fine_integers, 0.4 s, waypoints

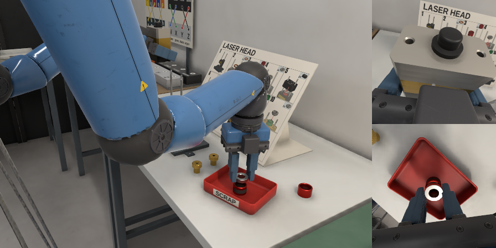R 508 -112 53, 0 0 -100, 86 -52 0, 31. L 587 288 258, 90 -16 -40, -17 -99 0, 84. Base. Camera 15 -511 453, 58 71 -40, 77 -63 0
50765,-11249,5343,-27337,-15442,-82,3077,58683,28831,25811,25487,-2186,16588,8440,0,0,0

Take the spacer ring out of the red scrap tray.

55296,-15227,6873,-28107,-14061,26,2203,58533,28801,26037,25491,-2198,16593,7500,6,12,1
